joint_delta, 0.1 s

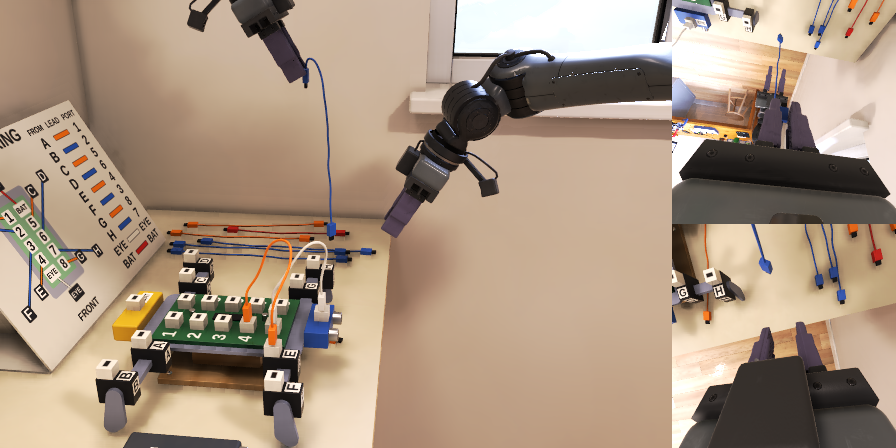R joints 26 17 -57 81 -54 -33 24, 384 50 114, 2 50 -87, 100 -5 -1, 32. L joints 47 63 -54 117 -72 2 47, 400 205 342, 1 -50 -86, 100 2 1, 13. Torso joints 662. Base. Camera -565 11 504, 91 13 -38, 14 -99 0

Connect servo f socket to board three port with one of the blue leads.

R471508500539532461530504 L500500500500500500500487
